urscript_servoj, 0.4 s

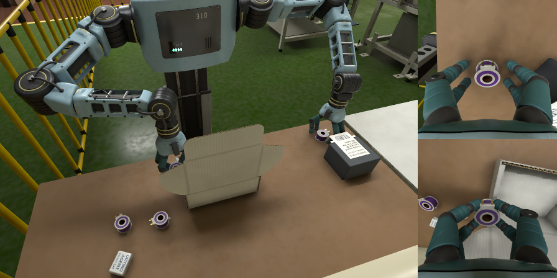R joints 71 47 -88 121 64 -84 -25, 406 -129 116, 14 0 -99, -17 98 -2, 15, tips 20 -15 128, 19 17 129, -19 19 130, -19 -20 130. L joints 63 96 -101 107 -91 48 30, 322 459 21, 7 -12 -99, 93 38 2, 62, tips 19 39 131, 19 -39 131, -19 -39 131, -19 39 131. Torso joints 792. Base. Camera 882 -137 696, -69 16 -70, 26 97 -3
servoj([1.2324, 0.8137, -1.5348, 2.1162, 1.1250, -1.4724, -0.4299]) # right
rq_move(220) # right
set_thumb([0.020, -0.015, 0.128]) # right
set_index([0.019, 0.017, 0.129]) # right
set_middle([-0.019, 0.019, 0.130]) # right
set_ring([-0.019, -0.020, 0.130]) # right
servoj([1.0922, 1.6841, -1.7559, 1.8629, -1.5939, 0.8340, 0.5271]) # left
rq_move(114) # left
set_thumb([0.019, 0.039, 0.131]) # left
set_index([0.019, -0.039, 0.131]) # left
set_middle([-0.019, -0.039, 0.131]) # left
set_ring([-0.019, 0.039, 0.131]) # left
set_torso([0.792])
set_base([0.000, 0.000, 0.0000])

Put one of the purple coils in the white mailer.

servoj([1.2051, 0.4750, -1.5508, 1.8381, 1.0823, -1.4828, -0.3425]) # right
rq_move(254) # right
set_thumb([0.018, 0.003, 0.119]) # right
set_index([0.019, -0.016, 0.109]) # right
set_middle([-0.019, -0.018, 0.108]) # right
set_ring([-0.019, 0.017, 0.107]) # right
servoj([1.0927, 1.6869, -1.7553, 1.8672, -1.5955, 0.8344, 0.5292]) # left
rq_move(115) # left
set_base([0.000, 0.000, 0.0001])
